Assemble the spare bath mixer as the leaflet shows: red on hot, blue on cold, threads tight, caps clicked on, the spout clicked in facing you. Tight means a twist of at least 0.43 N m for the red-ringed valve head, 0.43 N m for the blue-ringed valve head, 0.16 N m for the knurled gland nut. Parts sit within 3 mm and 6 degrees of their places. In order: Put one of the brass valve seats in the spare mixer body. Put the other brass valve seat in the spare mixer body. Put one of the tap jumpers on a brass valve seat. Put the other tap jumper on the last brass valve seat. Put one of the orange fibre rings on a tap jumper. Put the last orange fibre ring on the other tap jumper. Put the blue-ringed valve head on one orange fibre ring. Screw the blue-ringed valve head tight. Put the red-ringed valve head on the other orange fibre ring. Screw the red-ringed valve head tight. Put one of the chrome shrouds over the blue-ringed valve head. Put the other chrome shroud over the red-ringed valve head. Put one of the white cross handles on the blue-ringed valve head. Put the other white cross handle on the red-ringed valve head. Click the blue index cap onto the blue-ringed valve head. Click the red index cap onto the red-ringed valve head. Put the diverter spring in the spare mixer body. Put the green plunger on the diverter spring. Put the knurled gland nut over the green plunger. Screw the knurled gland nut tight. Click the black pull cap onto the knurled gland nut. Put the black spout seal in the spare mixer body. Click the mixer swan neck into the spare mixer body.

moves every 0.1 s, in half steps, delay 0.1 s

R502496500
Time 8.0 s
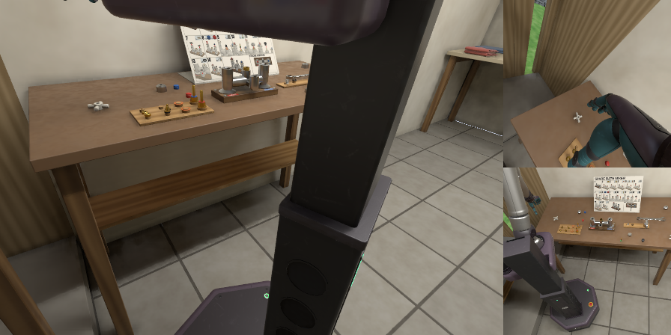C532 R414503409500600500416500555096t515488623i521606624m504606625r487607622l472604602e486378383

B500496497
B498487489
B496475478
B494462467
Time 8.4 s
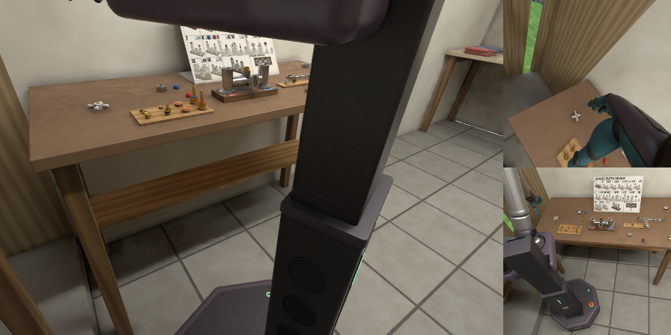C532 R417504413501600500417500556096t515488623i521606624m504606625r487607622l472604602e488378385

B492451458
B490443451
B488439446
B488437444
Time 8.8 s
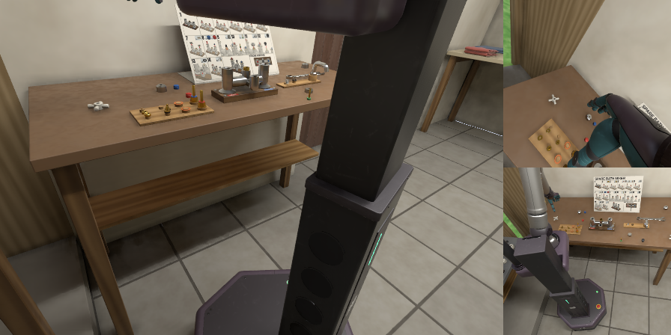C532 R442503442500600500425500567096t515488623i521606624m504606625r487607622l472604602e506378402

B488437444
B489439447
B490445451
B492454459
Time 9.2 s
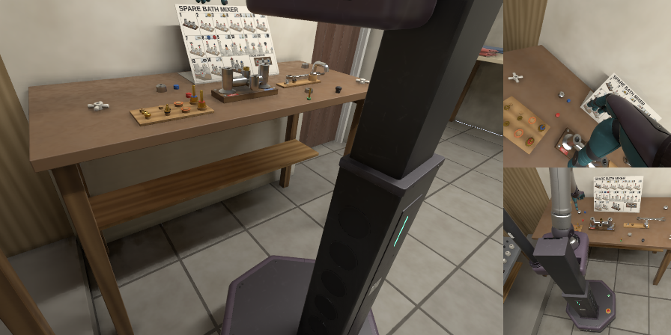C532 R482503474500600500438500579096t515488623i521606624m504606625r487607622l472604602e541378425

B494464468
B496476479
B498489490
hold
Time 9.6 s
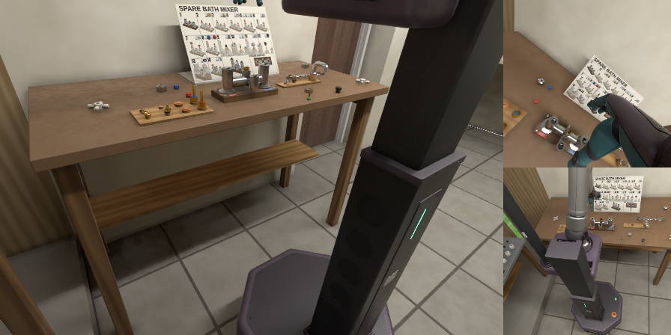C532 R499503484500600500444500583096t515488623i521606624m504606625r487607622l472604602e554378431

hold
hold
hold
hold
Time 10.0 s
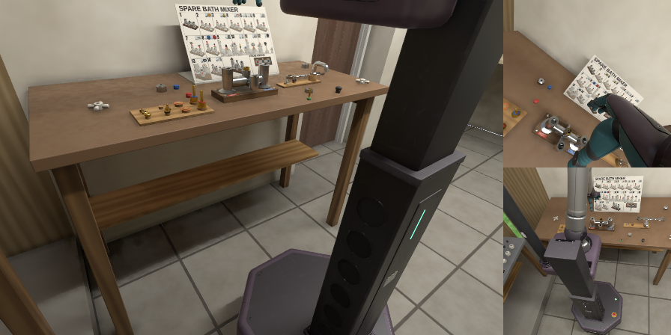C532 R497504483500600500444500583096t515488623i521606624m504606625r487607622l472604602e554378431

hold
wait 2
Ri499500500m500496500
Ri497500500m500476497r500484501l500495502
Ri496500500m501449480r500456492l502471507
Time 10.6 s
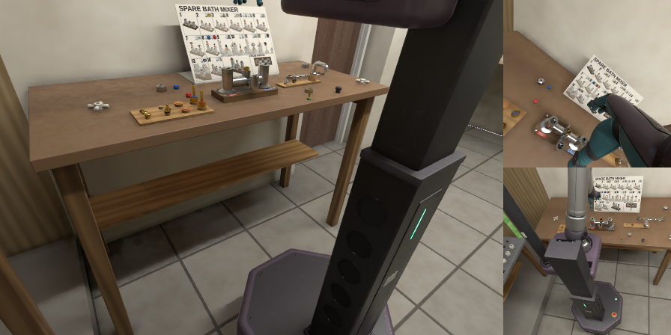C532 R498503484500600500444500583096t515488623i521606624m504604625r487606622l472604602e554378431

Ri495500500m502445456r502438465l506442491
Rm502465456r503452448l507441463
Rm501488473r502478457l505467455
Rm501497492l501493468
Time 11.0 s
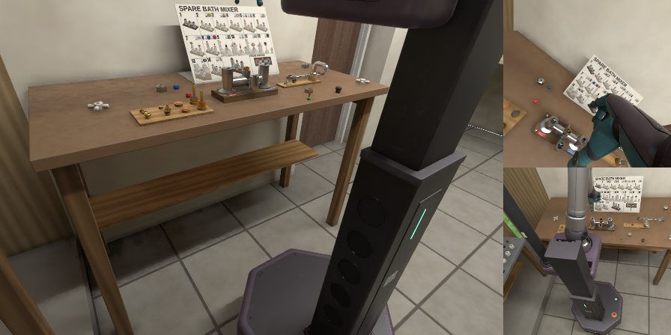C532 R498503484500600500444500583072t515488623i516605624m506546586r489543590l478546594e554378431

Rm500499495r500500495l500501489
Rr500500498
Rr500500498l500500498
Rr500500498l500500498
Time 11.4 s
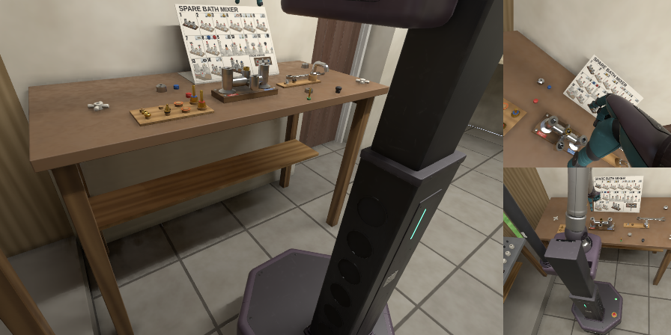C532 R498503484500600500444500583071t515488623i515605624m506544574r490540568l478539562e554378431

Rr500500498
Rl501500498
R499496502500498500500t500511501i500484500r500501499
R494492510500492500500t500512501i500483498
R488484517500486500500t500513501i500485495
R480472527500478500500t500510496i501486483
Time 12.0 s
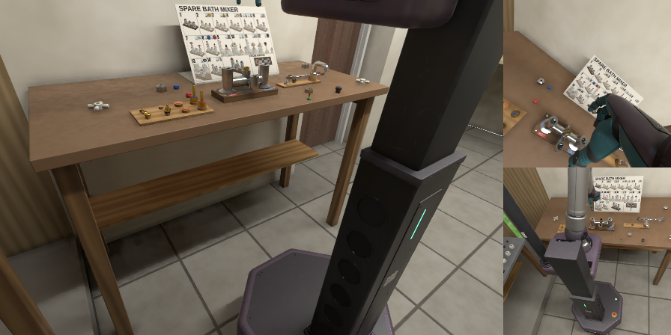C532 R497503484500600500443500582056t515496624i515591624m506544574r490540566l479539560e554378431

R473452535500474500500t500511490i501488486
R470430540500470502500t500513483i501490490e451488450
R466406541500468502500t501510486i501491498e462486443
R470386540500468502500t501511491i501494499
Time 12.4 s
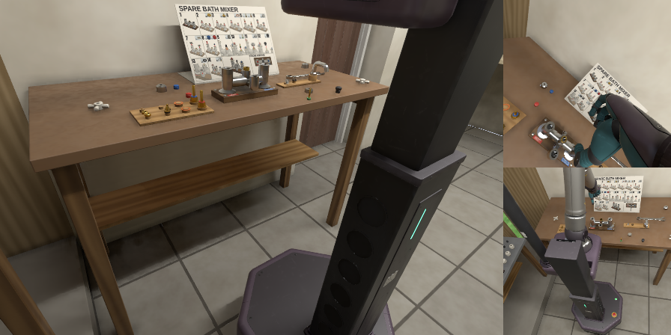C532 R493498489500600500433500574033t516511615i516576608m506544574r490540566l479539560e548377427

R472368539500470500500t501510497i501495500
R474348539500470500500t500503499i501495499r500500499
R472328539500470498500t500510497i502487495m500500497r500500497l500500498
R473306541500470498500t500501500i499500500m501500500r500499500l499500500
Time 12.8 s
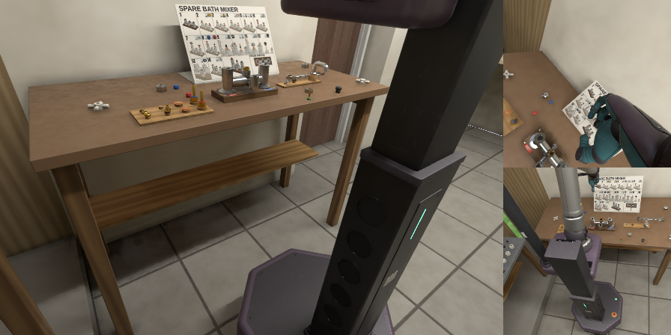C532 R488479496499600500421500561018t517523607i517568608m506544574r490540566l479539560e546375419

R476306536500472498500t501502500i499504501m500500501r500500501l500500501
R481326531500476500500l500500501
R489370521500482500500
R494422512
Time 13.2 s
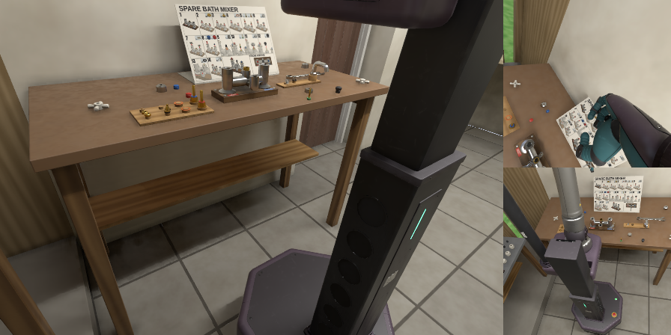C532 R483450502500600500412500548015t517526606i517568607m506543574r490540566l478539560e548374416

hold
hold
hold
hold
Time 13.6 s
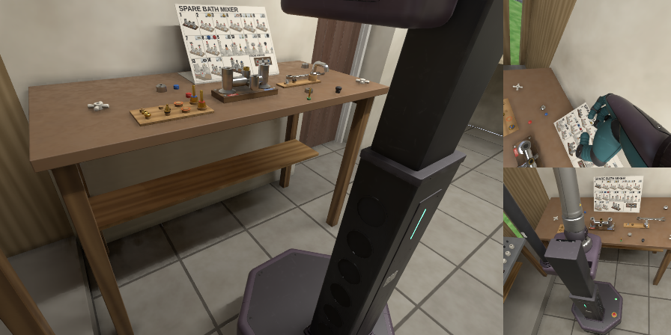C532 R482440504500600500410500544015t517526606i517568607m506544574r490540566l478539560e547374416

hold
hold
R503496497
hold
R505494497
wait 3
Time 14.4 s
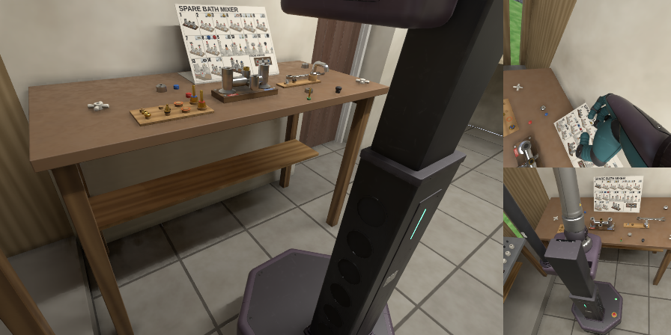C532 R482440503500600500410500544015t517526606i517568607m506544574r490540566l478539560e548374416

hold
R501500498
R501506498e498510500
R501516498e498518500
R502524500e498530500
R502532500e498538500
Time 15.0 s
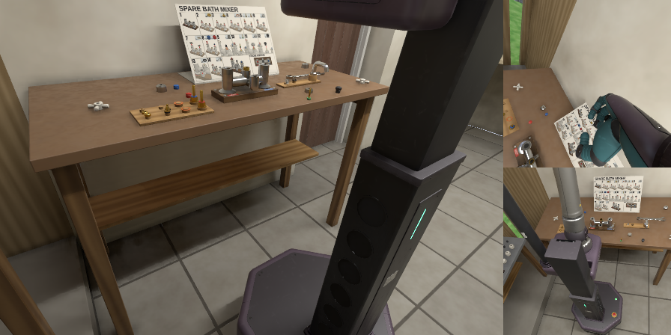C532 R482441503500600500410500544015t517526606i517568607m506544574r490540566l478539560e547375416

R504540499e500546500
R504550499e500552500
R503558497e500556502
R501566498e499558502
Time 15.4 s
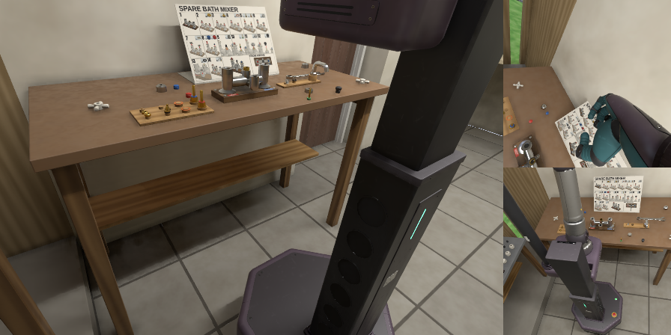C532 R482449503500600500410500544015t517526606i517568607m506544574r490540566l478539560e547384416

R501564498e499558502
R502562500e499558502
R504556499e500558500
R504554499e500558500
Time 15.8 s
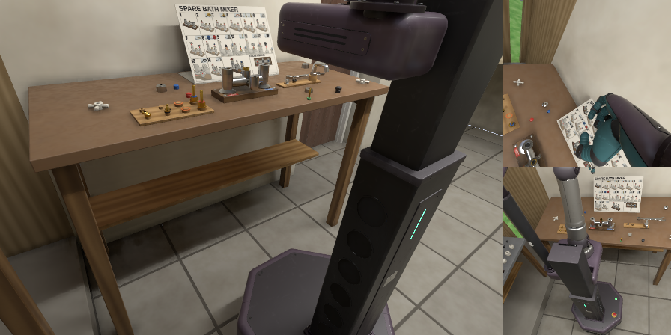C532 R482458503500600500410500544015t517526606i517568607m506544574r490540566l478539560e547391416

R504554499e500558500
R502554500e500558500
R502556500e500558500
R501554498e500558500
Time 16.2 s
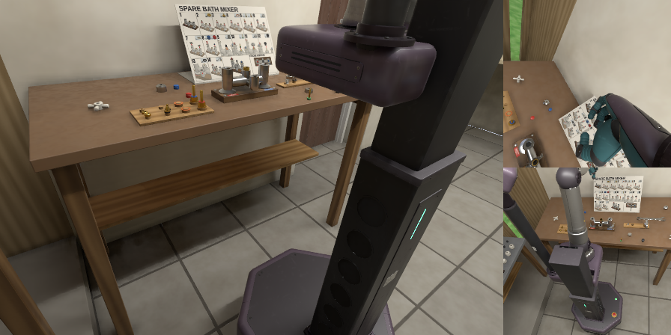C532 R482467503500600500410500544015t517526606i517568607m506544574r490540566l478539560e547400416

R501554498e500558500
R503552497e500558500
R504556499e500558500
R504554499e500558500
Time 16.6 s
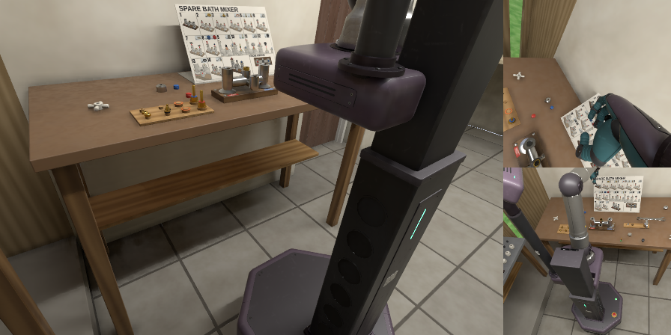C532 R482477503500600500410500544015t517526606i517568607m506544574r490540566l478539560e547409416

R502554500e500558500
R502556500e498558500
R501554498e500558500
R501554498e500558500
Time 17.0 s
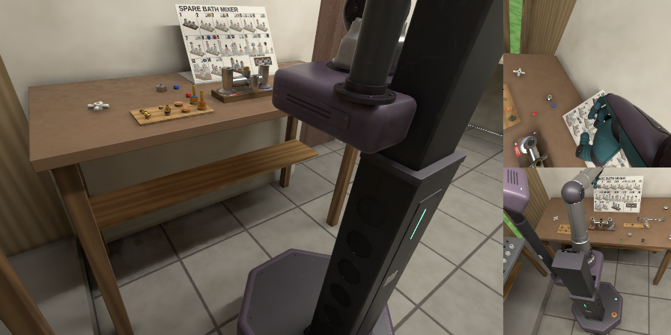C532 R482486503500600500410500544015t517526606i517568607m506544574r490540566l478539560e547418416

R502556500e500558500
R502554500e500558500
R502552500e500558500
R502554500e500558500
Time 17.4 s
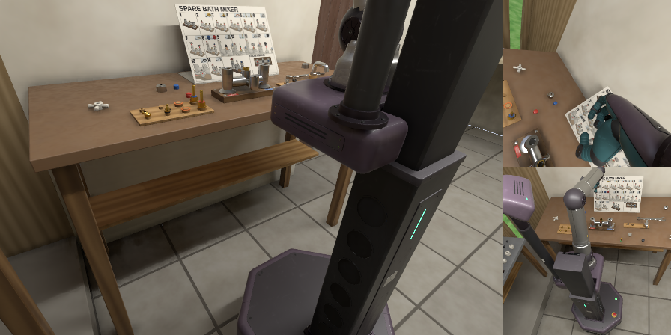C532 R482495503500600500410500544015t517526606i517568607m506544574r490540566l478539560e547427416

R504552499e500558500
R504554499e500558500
R501554498e500558500
R501556498e500558500
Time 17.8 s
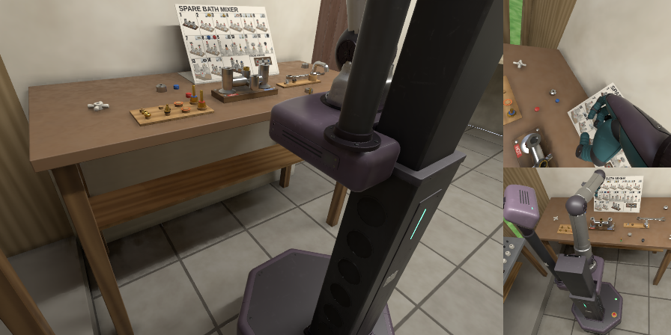C532 R482504503500600500410500544015t517526606i517568607m506544574r490540566l478539560e547436416

R501556498e500558500
R502554500e500558500
R502554500e500558500
R502554500e500558500
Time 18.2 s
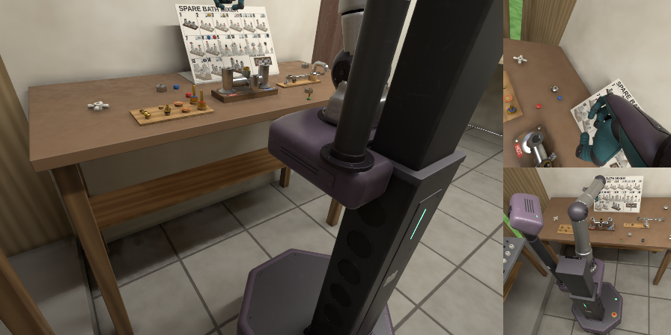C532 R482513503500600500410500544015t517526606i517568607m506544574r490540566l478539560e547446416

R502554500e500558500
R502554500e500558500
R502556500e500558500
R501554498e500558500
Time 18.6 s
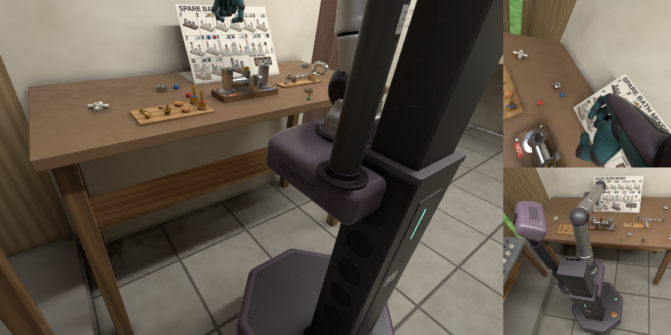C532 R482522503500600500410500544015t517526606i517568607m506544574r490540566l478539560e547455416

R501552498e500558500
R503548497e500558498
R504540499e500556498
R502532500e500546500
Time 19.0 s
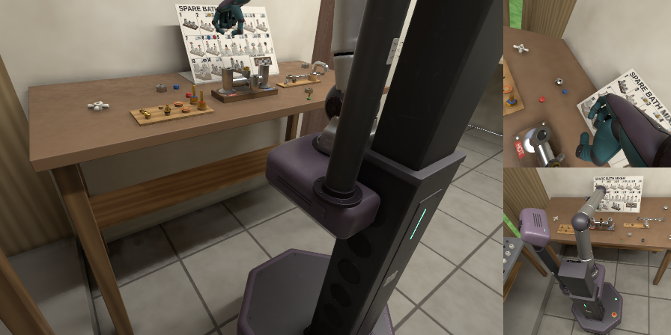C532 R482531503500600500410500544015t517526606i517568607m506544574r490540566l478539560e547464416

R502522500e500532500
R502514500e500518500
hold
hold
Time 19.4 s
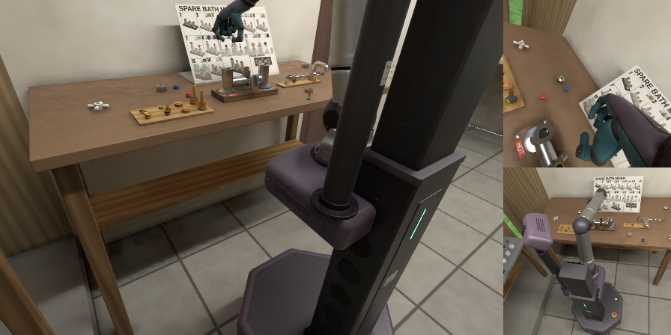C532 R482536503500600500410500544015t517526606i517568607m506544574r490540566l478539560e547470416

hold
hold
R493490489500498500500
R482484475500494500500
R462480451500486500500
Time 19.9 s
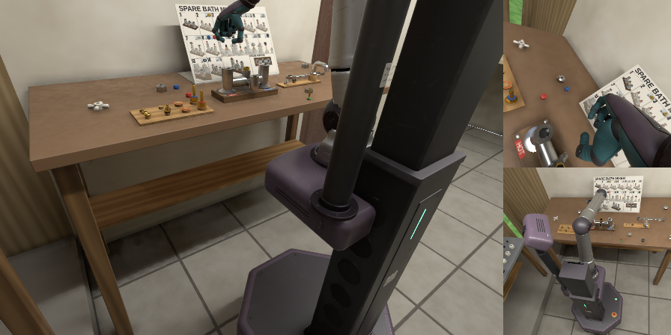C532 R482536503500600500410500544015t517526606i517568607m506544574r490540566l478539560e547470416

R442486427500478500500
R420494402500470500500
R405504384500464500500
R394514373500462500500
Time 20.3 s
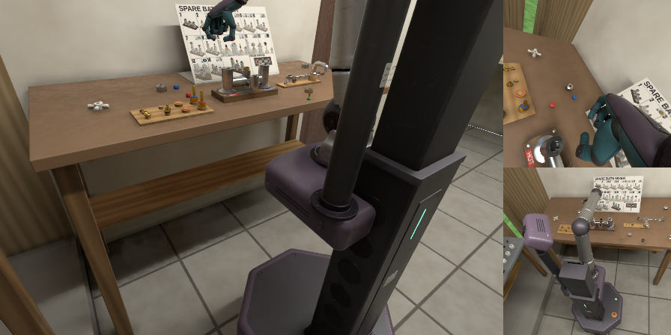C532 R474534494500600500406500535015t517526606i517568607m506544574r490540566l478539560e548470413

R391522369500460500500
R391530369500460502500
R394536371500460502500
R396546372499460502500
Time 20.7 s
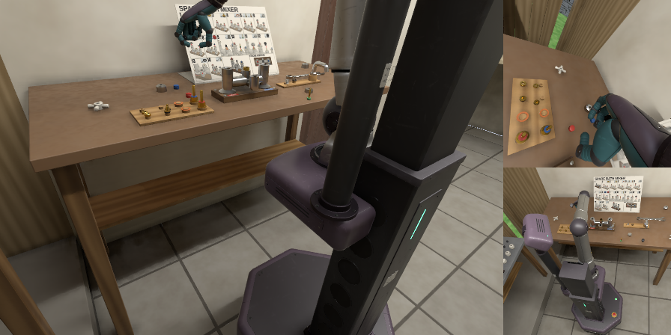C532 R457537474501600501401500514015t517526606i517568607m506544574r490540566l478539560e546470412

R399554374498462500500
R402566379498464500500
R408578386500466500500
R424586405500472502500
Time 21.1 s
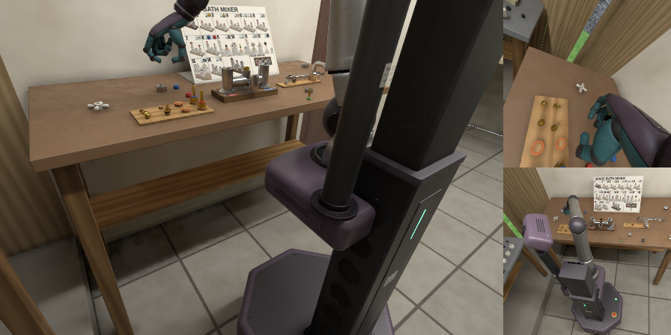C532 R440546454500600500400500493015t517526606i517568607m506544574r490540566l478539560e540471414

R444588427500478502500
R465578455500486502500
R482564474
R493540487
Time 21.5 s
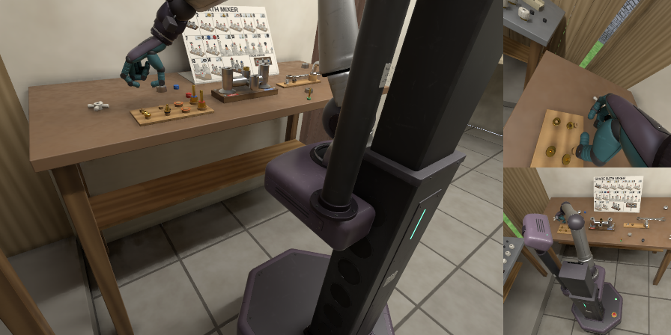C532 R429560441500600500402500479015t517526606i517568607m506544574r490540566l478539560e531475419

hold
hold
hold
hold
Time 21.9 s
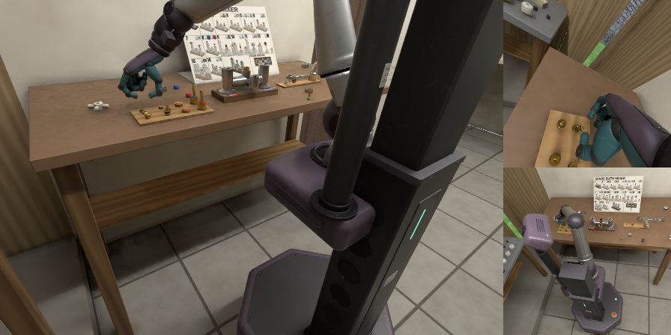C532 R428565439500600501402500478015t517526606i517568607m506544574r490540566l478539560e529476420

R500514500
R498530499
R498546499
R498548499
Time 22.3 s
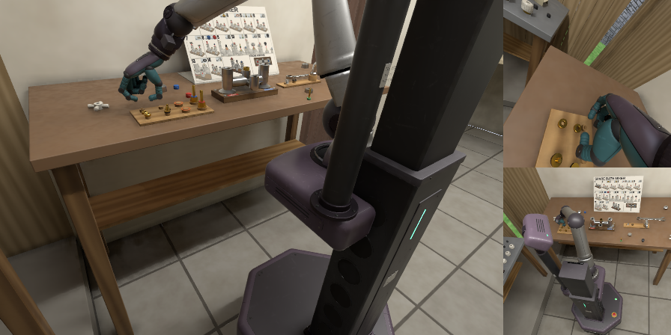C532 R428568439500600500402500478015t517526606i517568607m506544574r490540566l478539560e528476421

R500540500
R502530500
R502516500
hold
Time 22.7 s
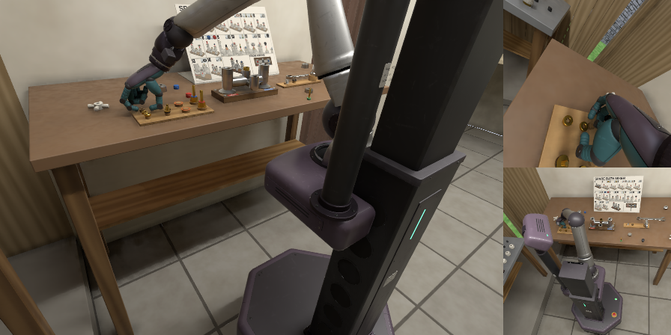C532 R427575439500600500402500478015t517526606i517568607m506544574r490540566l478539560e526478423

hold
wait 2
Rt500505500i500495500
hold
Ri501495500
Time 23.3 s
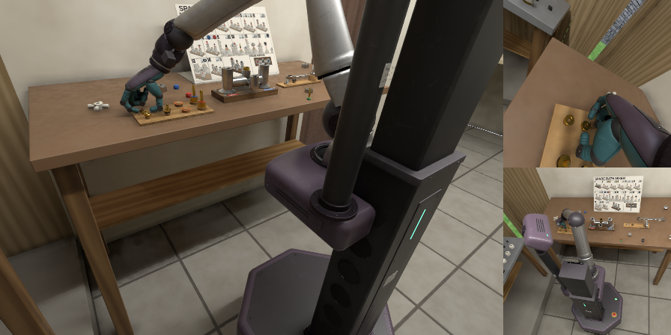C532 R427576439500600500402500478012t517528606i517566608m506544574r490540566l478539560e525478424

Ri501495500
Rt500501500i501495500
Rt500497500i500495500
Rt500496500i500495500
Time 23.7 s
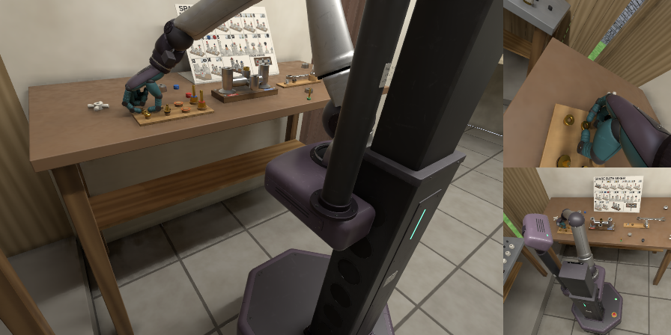C532 R427576439500600500402500478006t517531606i518561608m506543574r490540566l478539560e525478424

Ri500495500
Ri501495500
Ri501495500
Ri500499499
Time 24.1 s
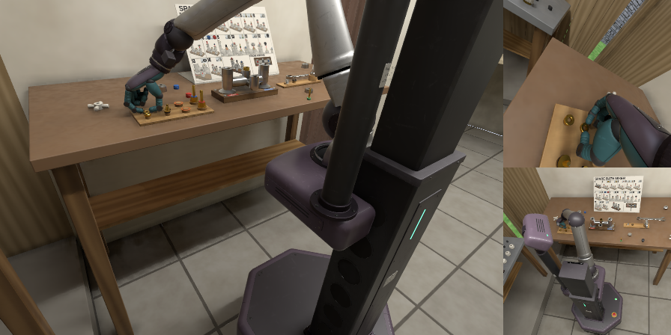C532 R427576439500600500402500478007t517527606i519556608m506543574r490540566l478539560e525478424

Rt500503499i500498498m500500499r500500499l501500499
R504492499t500505499i500497498m500500497r500500497l501500497
R504484499
R507470504i501496498m500500497r500500497
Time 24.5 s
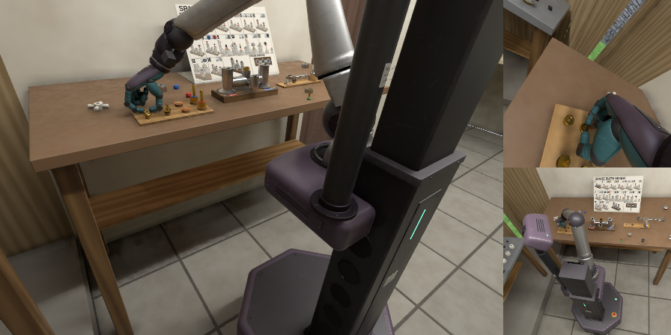C532 R427576439500600500402500478006t517528607i519556608m506544573r490540565l479539559e526478424

R514458509498504500500m500500497r500500497l500500498
R527446520500510500500m500500497l500500498
R542440531500516500500m500500497r500500497l500501498
R559438544500522500500m500500497r500501497l501501498
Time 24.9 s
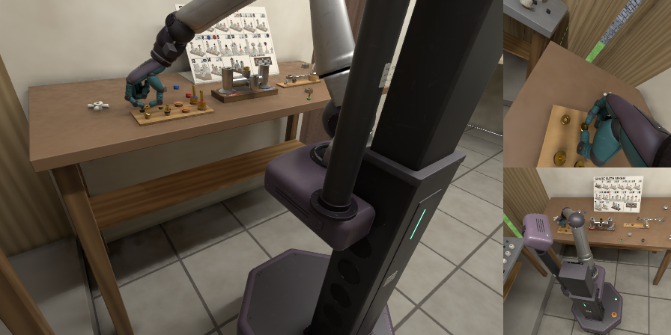C532 R429570440500600500402500480005t518529607i519556609m506544569r490540561l479539556e528477422

R575440558500528500500
R591440571500534500500t500502498m500500497l500501498
R606442584500540500500
R618446594500546500500m500501498r500501499
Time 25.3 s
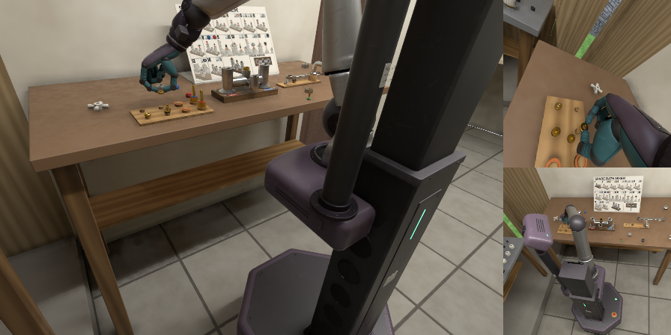C532 R441560450500600500400500496005t518529607i519556609m506544566r490541559l479541553e541471415

R628450600500550500500
R635454604500552498500
R638458606500552498500
R638464609500552500500
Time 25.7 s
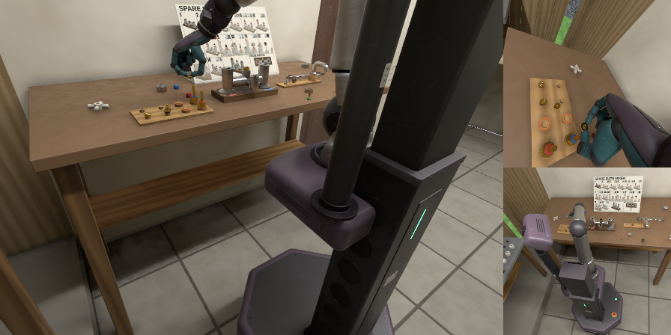C532 R458554464500600500402500520006t518529607i519556609m506545564r490541558l479541552e549469409

R638468609500554500500r499501499
R640470609500554500500
R640474609500554498500
R640480609500554498500
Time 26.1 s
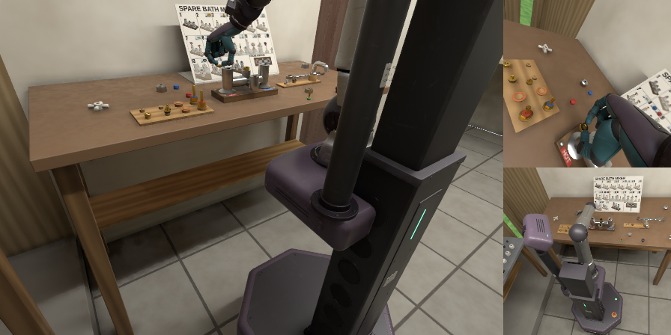C532 R480549482499600500412499547006t518529607i519556609m506545564r490542557l478541552e555468404

R638484607500554500500
R630492601500550500500
R617500590502544500500
R593506573501536498500
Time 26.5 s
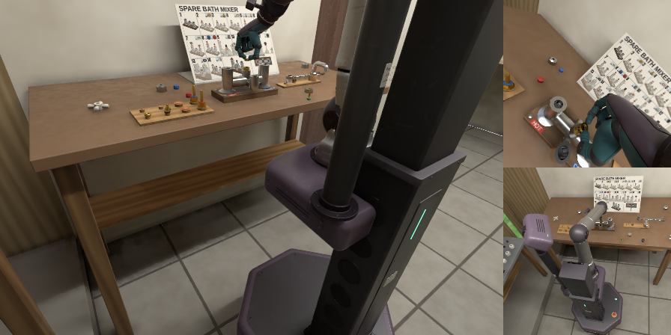C532 R501547499499600499429500571006t518529607i519556609m506545564r490542557l478541552e555468404

R568514552501526498500
R542514531500516498500
R524510515500508500500
hold
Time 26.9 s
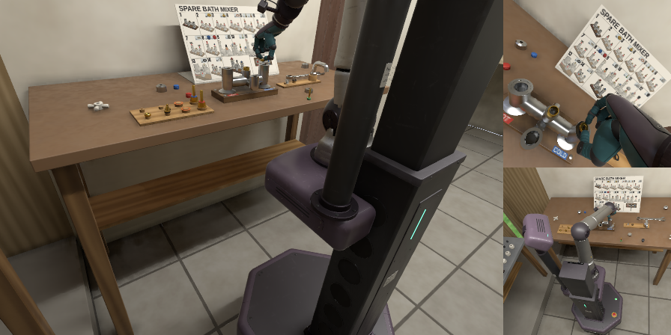C532 R513549509500600500442500581006t518529607i519556609m506545564r490542557l478541552e554469408

R504498501
hold
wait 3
R500492500
hold
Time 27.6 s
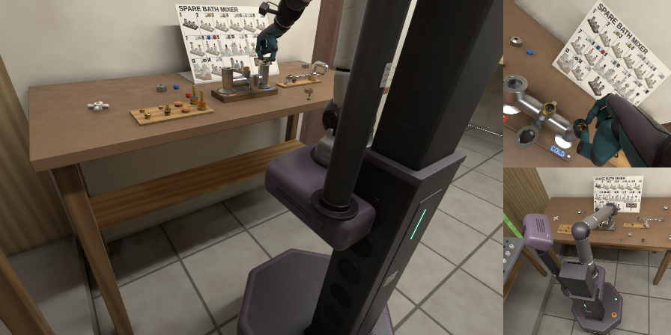C532 R515550510500600499443500582006t518529607i519556609m506545564r490542557l478541552e554469408

hold
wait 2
R501496498
R503498495
R503502495
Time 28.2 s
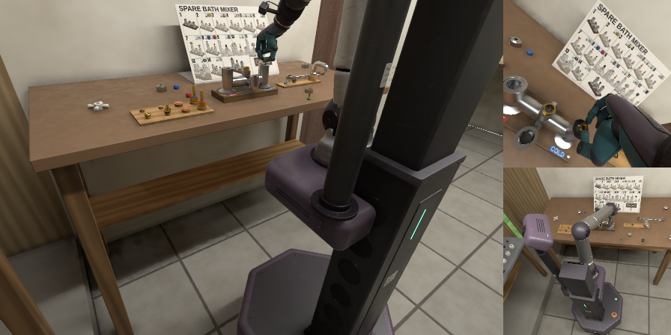C532 R514550510500600499443500582006t518529607i519556609m506545564r490542557l478541552e554469408

R503504497
R501506498
R502506500
R502504500
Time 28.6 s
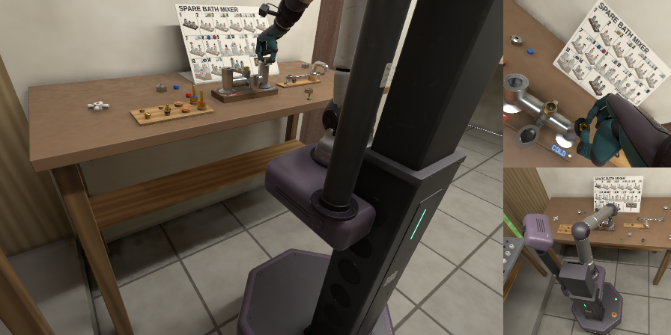C532 R515551509500600499443500582006t518529607i519556609m506545564r490542557l478541552e554469408

R502502500
R502502500
hold
R501500498
